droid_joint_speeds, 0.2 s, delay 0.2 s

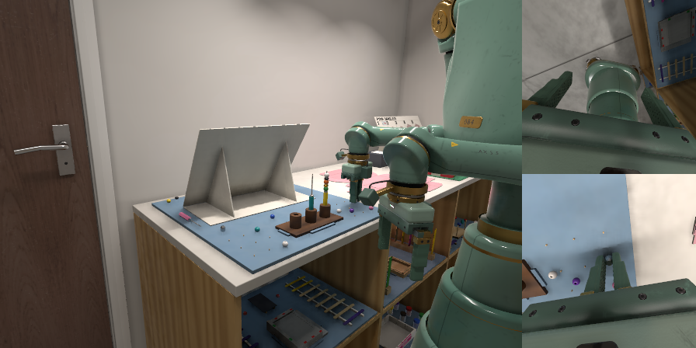R joints -14 -3 17 106 145 111 1, 250 -321 833, 0 0 -100, -82 -58 0, 13. L joints 5 0 -27 91 40 -115 65, 334 99 848, 0 0 -100, 0 -100 0, 110. Torso joints 494. Base. Camera 657 617 1142, -9 -97 -23, -100 10 0

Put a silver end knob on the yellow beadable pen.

[0.04, 0.26, -0.28, 0.19, 0.00, 0.37, -0.42, 0.91, 0.00, 0.00, 0.00, 0.00, 0.00, 0.00, 0.00, 0.00, 0.000, 0.000, 0.000, 0.00]
